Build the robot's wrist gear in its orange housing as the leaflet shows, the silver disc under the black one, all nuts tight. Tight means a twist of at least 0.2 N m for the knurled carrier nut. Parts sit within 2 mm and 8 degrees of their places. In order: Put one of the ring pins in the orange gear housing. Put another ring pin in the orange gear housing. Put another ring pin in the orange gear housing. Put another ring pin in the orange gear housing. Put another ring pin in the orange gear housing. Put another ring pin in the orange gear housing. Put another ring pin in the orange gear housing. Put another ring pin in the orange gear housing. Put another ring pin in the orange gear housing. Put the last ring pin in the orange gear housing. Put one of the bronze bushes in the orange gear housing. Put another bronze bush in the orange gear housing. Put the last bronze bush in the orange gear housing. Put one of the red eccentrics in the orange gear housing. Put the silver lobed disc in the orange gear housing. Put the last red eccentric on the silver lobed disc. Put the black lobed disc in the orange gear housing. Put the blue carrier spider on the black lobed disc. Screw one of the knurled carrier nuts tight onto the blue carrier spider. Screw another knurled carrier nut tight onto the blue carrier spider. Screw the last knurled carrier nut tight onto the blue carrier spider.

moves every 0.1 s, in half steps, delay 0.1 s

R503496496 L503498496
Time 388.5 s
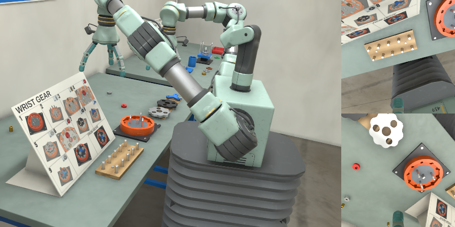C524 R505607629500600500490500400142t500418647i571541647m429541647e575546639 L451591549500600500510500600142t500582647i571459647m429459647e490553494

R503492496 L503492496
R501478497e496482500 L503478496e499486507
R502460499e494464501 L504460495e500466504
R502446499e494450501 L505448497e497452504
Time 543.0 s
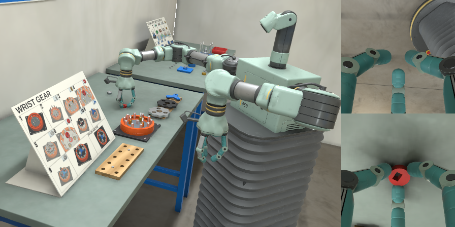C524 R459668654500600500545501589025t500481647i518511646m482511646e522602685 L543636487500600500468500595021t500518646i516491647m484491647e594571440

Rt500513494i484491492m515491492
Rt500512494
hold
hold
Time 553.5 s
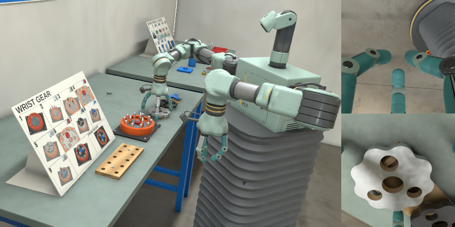C524 R500666639500600500497500600141t500422646i568540647m432539647e540598697 L543636487500600500468500595021t500518646i516491647m484491647e594570440

hold
Rt500504500i497498500m503498500
Rt500505500i496497500
Rm503498500
Rt500503500i497498500m503498500
Rt500502500i497498500m503498500
Rt500502500i497498499m503498499
Rt500503500i497498499m503498499
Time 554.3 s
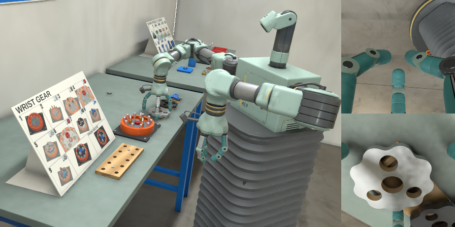C524 R500666639500600500497500600127t500428647i561536647m438536647e540598697 L543636487500600500468500595021t500518646i516491647m484491647e594570440

Rt500503500i496498500m500500499
Rt500503500i495497500m499501500
Rt500503500i495497500
Rt500503500i495497500
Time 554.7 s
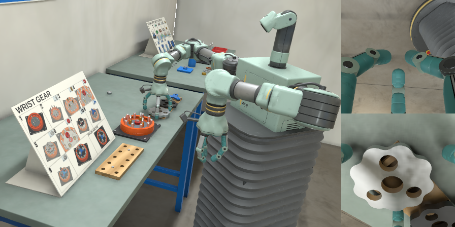C524 R500666639500600500497500600120t500432647i556533646m438536646e540598697 L543636487500600500468500595021t500518646i516491647m484491647e594570440

Rt500503500i495497500
Rt500503500i495497500
Ri495497500
Rt500502500i495497500
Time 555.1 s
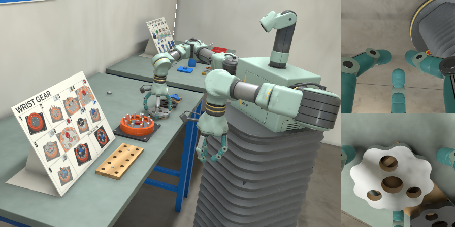C524 R500666639500600500497500600114t500436647i550529646m438536646e540598697 L543636487500600500468500595021t500518646i516491647m484491647e594570440

Rt500502500i495497500
Rt500503500i495497500
Rt500503500i495497500
Rt500503500i495497500
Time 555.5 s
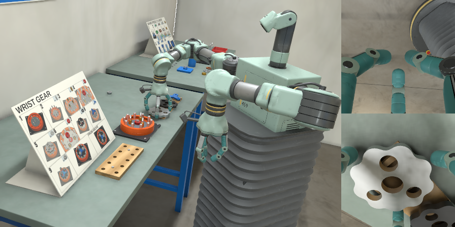C524 R500666639500600500497500600107t500439647i545526646m438536646e540598697 L543636487500600500468500595021t500518646i516491647m484491647e594570440

Ri495497500
Rt500502500i500500501
Rt500503500
Rt500503500
Rt500503500i492495499m508495502
Rt500511500i481489496m520488502
Rt500520499i472484492m531482501
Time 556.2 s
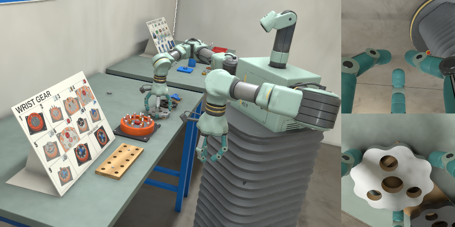C524 R500666639500600500497500600102t500444647i543525647m439535647e540598697 L543636487500600500468500595021t500518646i516491647m484491647e594570440

Rt500522498i470484491m533481500
Ri471485491
Rt500521497
hold
Rm531481499
hold
R504492498
R503472496
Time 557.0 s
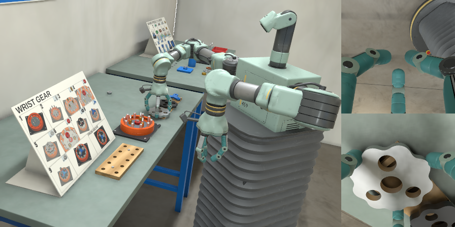C524 R500666639501600500497500600097t500446647i541522647m441534647e540598697 L543636487500600500468500595021t500518646i516491647m484491647e594570439

R501448493
R492424482501504502500
R485412465501508502500
R473418439501516502500
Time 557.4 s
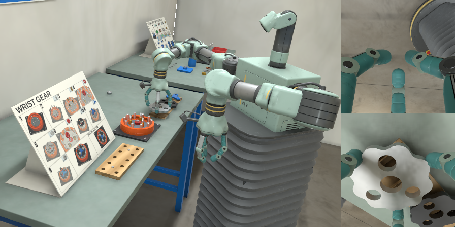C524 R500658637500600500499500600097t500445647i540522646m441534647e539597696 L543636487500600500468500595021t500518646i516491647m484491647e594570439

R463434420500524500500
R452456401500530500500
R446472390500534500500e388504409 Le496500502
R444480382500536500500
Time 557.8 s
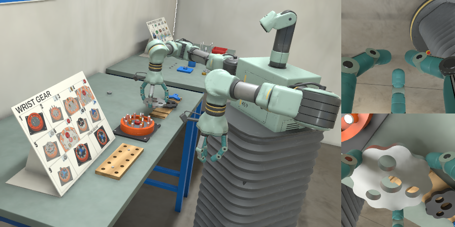C524 R492648624500600500513500599097t500445647i540522646m441534647e526599688 L543636487500600500468500595021t500518646i516491647m484491647e594570439

R446484381500536500500
R450488388500534500500
R456496401500530500500
R466504423500522500500
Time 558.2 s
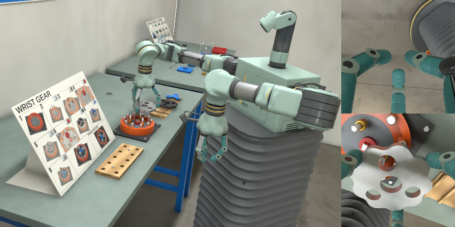C524 R483646604500600501533499594097t500445647i540522646m441534647e508599671 L543636487500600500468500595021t500518646i516491647m484491647e594570440

R477512446498514501500
R489510472
R496504489i472486492
R501496497
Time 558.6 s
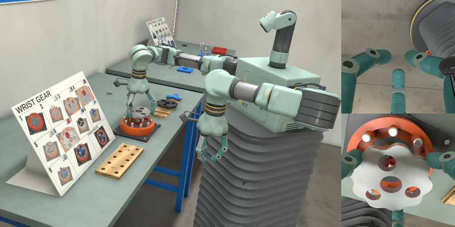C524 R478649595500600500541499591097t500445647i540522646m441534647e501601660 L543636487500600500468500595021t500518646i516491647m484491647e594570440

hold
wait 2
R503498501
R503502501
R503506501
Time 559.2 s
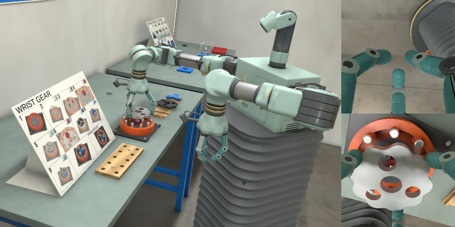C524 R478649594500600500541500591097t500445647i540522646m441534647e501601660 L543636487500600500468500595021t500518646i516491647m484491647e594570440

R504506500
R504506500
R504506500
R502506499
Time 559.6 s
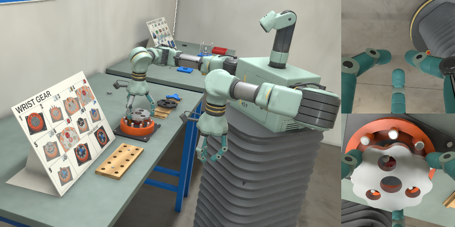C524 R478651595500600500541500591097t500445647i540522646m441534647e501602660 L543636487500600500468500595021t500518646i516491647m484491647e594570440

R502508499
R502508499
R504508500
R504506500
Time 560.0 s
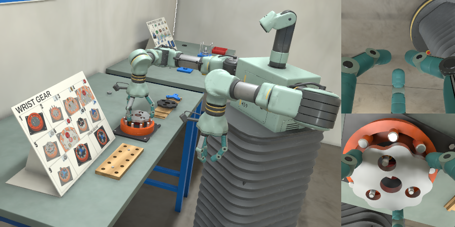C524 R478654595500600500541500591097t500445647i540522646m441534647e501604661 L543636487500600500468500595021t500518646i516491647m484491647e594570440

R504504500
R502506499
R502506499i471487492m530481499
R502508499
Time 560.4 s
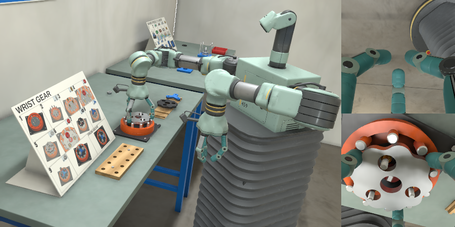C524 R478656595500600500541500591097t500445647i540522646m441534647e502605661 L543636487500600500468500595021t500518646i516491647m484491647e594570440

R504506498
hold
hold
Ri473486492m532482499
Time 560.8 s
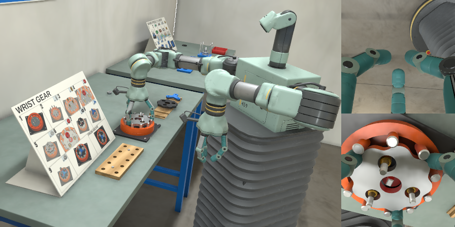C524 R478658595500600500541500591097t500445647i539523646m440533647e502606661 L543636487500600500468500595021t500518646i516491647m484491647e594570440

hold
hold
R503498501t500511500i486492498m516491502
Rt500499500i499500500m500499500
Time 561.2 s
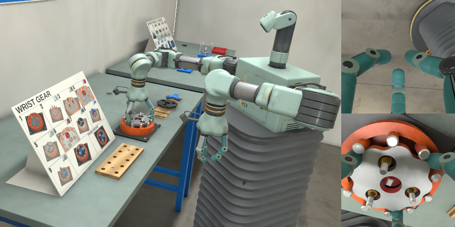C524 R478658595500600500541500591097t500445647i540523646m440533647e502606661 L543636487500600500468500595021t500518646i516491647m484491647e594570440

Rt500499500i501501500m499501500
Rt500498500i502502500m498501500
Rt500496500i503502500m497502500
Rt500491500i511506500m493504500
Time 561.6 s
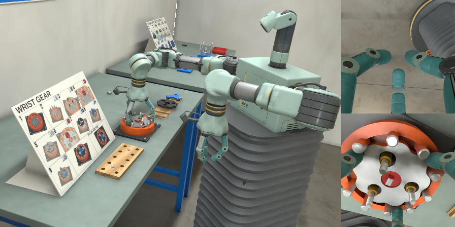C524 R478658595500600500541500591100t500444647i541524647m438534647e502606661 L543636487500600500468500595021t500518646i516491647m484491647e594570440

Rt500484500i527515499m492506500
Rt500484500i531518497
Rt500490499i524514496
Ri505503499
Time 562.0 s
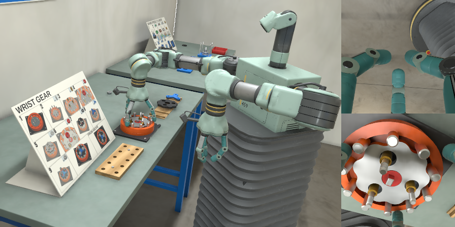C524 R478658595500600500541500591136t500428647i564537647m429540647e502606661 L543636487500600500468500595021t500518646i516491647m484491647e594570440

Ri495497502
Rm502499500
R504488498m504498500
R502472499m504498500
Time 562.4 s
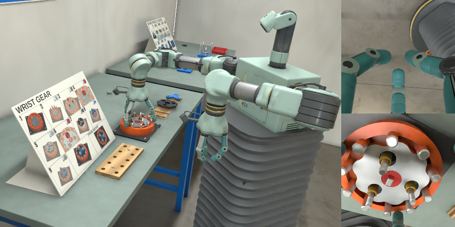C524 R478658595500600500541500591141t500424646i568539646m430540647e502606661 L543636487500600500468500595021t500518646i516491647m484491647e594570440

R502454499
R502442499
R504446500
hold
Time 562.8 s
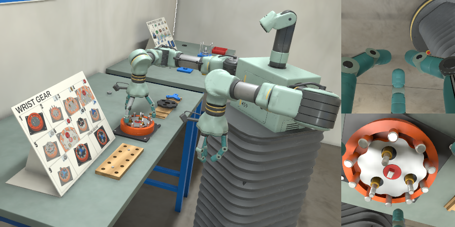C524 R478652595500600500541500591137t500424646i567539647m434538647e501603661 L543636487500600500468500595021t500518646i516491647m484491647e594570440

hold
hold
hold
R493482513
R484468529
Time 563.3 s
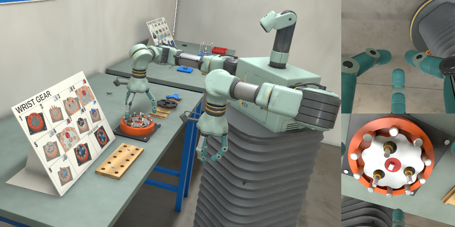C524 R478648595500600500541500591137t500424646i567539647m434538647e501601660 L543636487500600500468500595021t500518646i516491647m484491647e594570440

R469464560
R455474584
R444486606
R439494614
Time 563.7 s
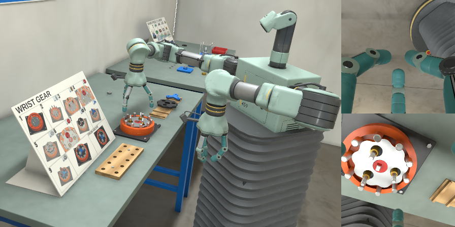C524 R473643603500600500541500591137t500424646i567539647m434538647e504598665 L543636487500600500468500595021t500518646i516491647m484491647e594570440

R439496616
R436498615
R436496615
R436498615
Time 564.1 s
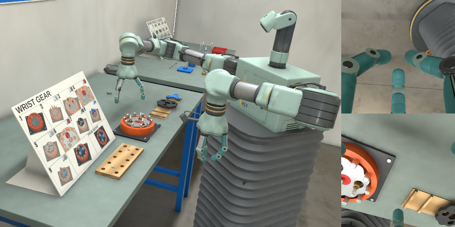C524 R462643623500600499541500591137t500424646i567539647m434538647e510596673 L543636487500600500468500595021t500518646i516491647m484491647e594570440

R437496617
R437496617
R439496616
R438496612
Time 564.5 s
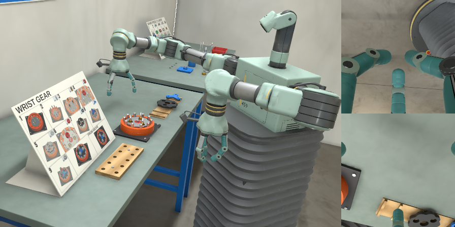C524 R451643643501600499541500591137t500424646i567539647m434538647e512595676 L543636487500600500468500595021t500518646i516491647m484491647e594570440

R444498602
R453496585
R473496554
hold
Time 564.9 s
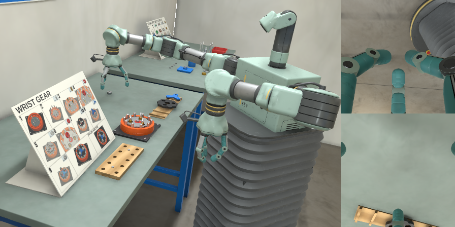C524 R440643662501600499541500591137t500424646i567539647m434538647e509594672 L543636487500600500468500595021t500518646i516491647m484491647e594570439

R500496504
hold
hold
B500500501
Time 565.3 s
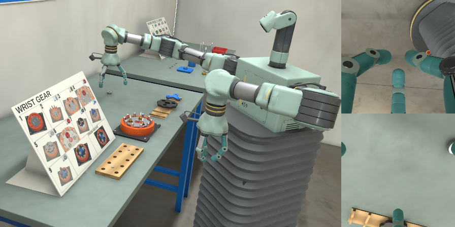C524 R438643665500600500541500591137t500424646i567539647m434538647e508593671 L543636487500600500468500595021t500518646i516491647m484491647e594570439

B503498507
B507493520
B513488536
B518484551
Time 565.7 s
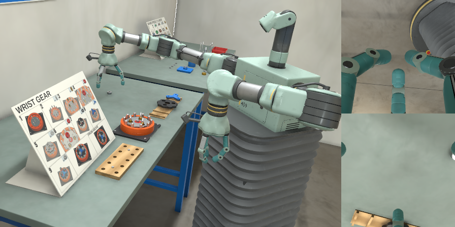C524 R433643659500600500538500593137t500424646i567539647m434538647e505593669 L544636485500600500465500594021t500518646i516491647m484491647e596570439

B522481562
B525478570
B528477576
B529476578
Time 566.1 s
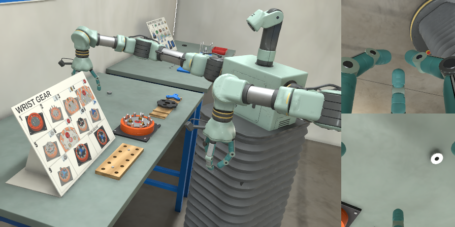C524 R408643628500600500521500598137t500424646i567539647m434538647e479594651 L548636477500600500449500586021t500518646i516491647m484491647e606570441

B528477577
B526478573
B524480565
B520483554
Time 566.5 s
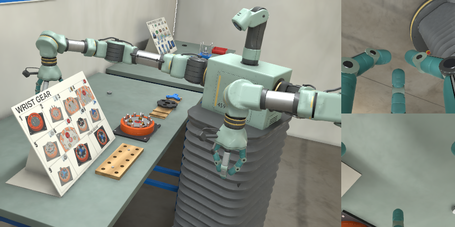C524 R386643585500600500500500600137t500424646i567539647m434538647e451593623 L555636467500600500432500573021t500518646i516491647m484491647e621570444

B515487541
B509492526
B503497511
hold
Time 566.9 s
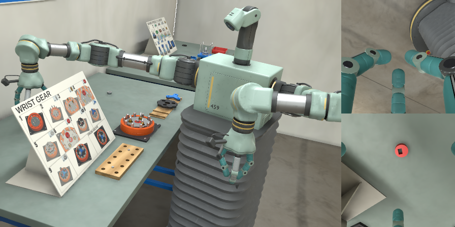C524 R379643563500600500489500599137t500424646i567539647m434538647e437593605 L559636463500600500425500566021t500518646i516491647m484491647e628570448

hold
hold
hold
hold
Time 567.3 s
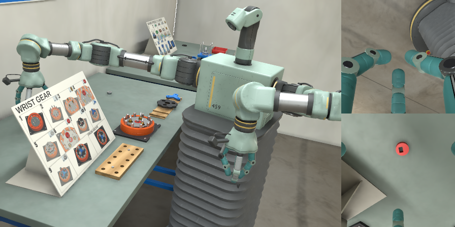C524 R380643564500600500489500599137t500424646i567539647m434538647e437593604 L560636464500600500425500566021t500518646i516491647m484491647e628570448

hold
hold
R504496503500504500500t500501501
R501508506500524500500t500509501i492495500m507496500
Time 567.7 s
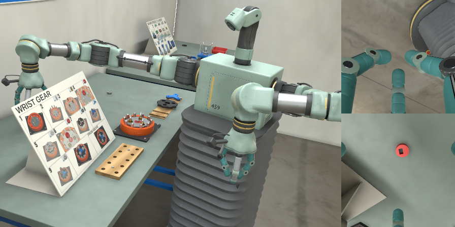C524 R379643564500600500489500599137t500424646i567539647m434538647e437593604 L559636463500600500425500566021t500518646i516491647m484491647e628570448

R499520510500548500500t500512500i490494500m510494500
R500530512500564500500i490494500m509495500
R500534512500564500500t500506499i491495499m509495499
R502536508501544502500t500504500i490494500m509495500
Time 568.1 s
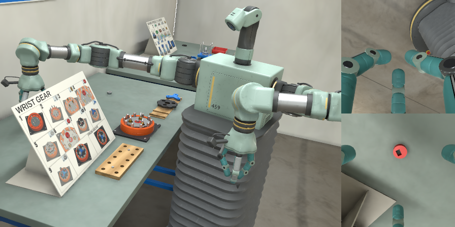C524 R379647565500600500516500599113t500436647i556532647m443533647e437595605 L559636463500600500425500566021t500518646i516491647m484491647e628570448

R503536505t500504500i490494500m510494500
R504534503t500506500i489494500m510494500
R504532503t500508500i490494500m510494500
R504522503t500508500i490494500m510494500
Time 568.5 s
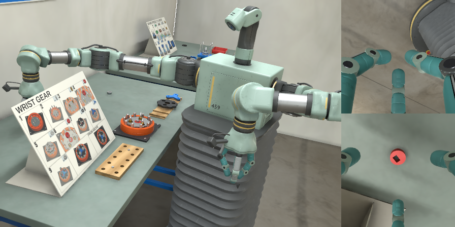C524 R379654566500600501530499595091t500442647i544525647m455526647e437598606 L560636463500600500425500566021t500518646i516491647m484491647e628570448

Rt500508500i490494500m510494500
Rt500508500i490494500m510494500
Rt500511500i489494500m511494500
Rt500512500i491495500m510494500
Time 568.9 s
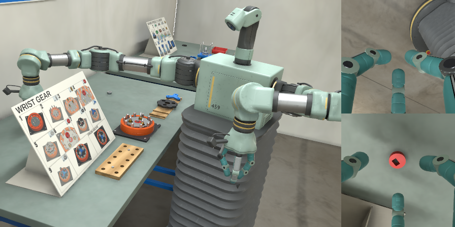C524 R379656566500600501530500595065t500453647i532518647m467519647e437600606 L559636463500600500425500566021t500518646i516491647m484491647e628570448

Rt500512500i495498500m505497500
Rt500512500i497498500m504498500
Rt500502500i496497499m505497499
R503500501t500508497i487492495m513492495
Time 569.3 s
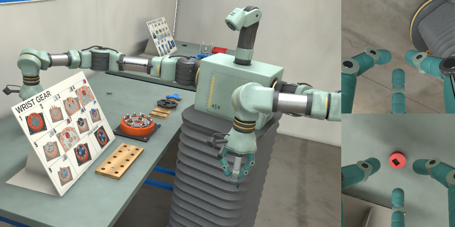C524 R379656566500600501530500595044t500468647i525514647m475514647e437600606 L559636463500600500425500566021t500518646i516491647m484491647e628570448

R503518501498492501500t500502499i498499499m502499499
R504536500498484501500t500510498i492496497m508496497
R504546500500482500500t500499502i507504503m493504503
R504542500500486500500t500499501
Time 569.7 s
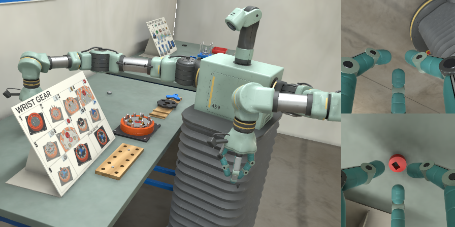C524 R379661566500600500525500597028t500474645i517510644m483510644e437601607 L560636463500600500425500566021t500518646i516491647m484491647e628570448

R503536501m493504502
R503528501
R503516501
R503506501
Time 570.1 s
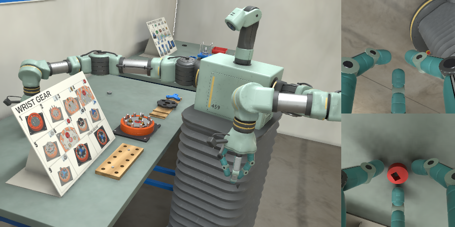C524 R379667566500600500520500598040t500472646i524514647m476514647e437604606 L559636463500600500425500566021t500518646i516491647m484491647e628570448

hold
Rt500500501
hold
Rt500503500i496498500m503498500
Rt500505500m504498500
Rt500505500i495497500
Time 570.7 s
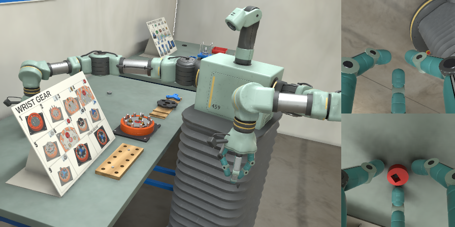C524 R379668566500600500521500598040t500472647i524514647m476514646e437604606 L560636463500600500425500566021t500518646i516491647m484491647e628570448

Rt500505500i496498500m504498500
Rt500505500i496498500m504498500
Rt500505500i496498500m504498500
Rt500505500i496497500m504498500
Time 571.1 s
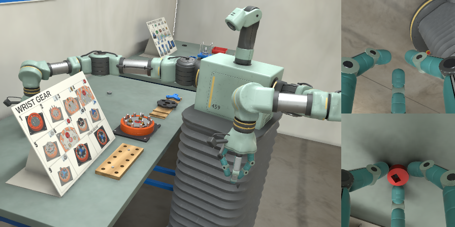C524 R379668566500600500521500598028t500478647i519511647m481511646e437604606 L560636463500600500425500566021t500518646i516491647m484491647e628570448

Rt500501499i499499499m501499499
Rt500506497i493496496m507496496
Rt500510495i487492493m513492493
Rt500513494i484491492m516491492
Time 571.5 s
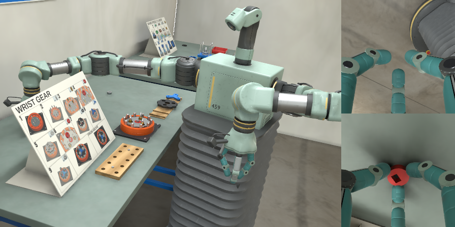C524 R379668566500600500520500598024t500480646i517510646m483510646e437604606 L560636463500600500425500566021t500518646i516491647m484491647e628570448

hold
R504498503
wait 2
R504470503
R504440503
R503404501
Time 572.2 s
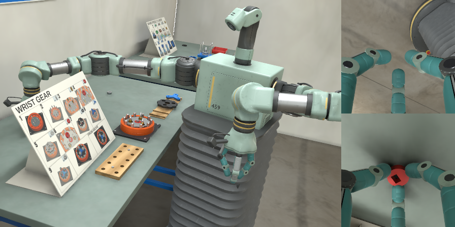C524 R379667566500600500521500598022t500481646i516509646m483510646e437604606 L559636463500600500425500566021t500518646i516491647m484491647e628570448

R504388500
R504390500
R504406500
R503438501
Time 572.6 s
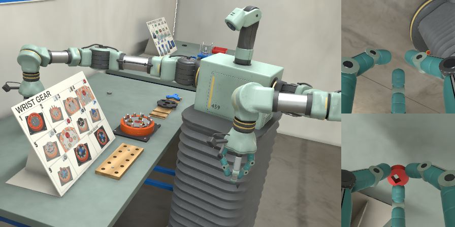C524 R379650566499600500521500598022t500481646i516509646m483510646e437597606 L560636463500600500425500566021t500518646i516491647m484491647e628570448

Rm514490492
hold
hold
B500500499
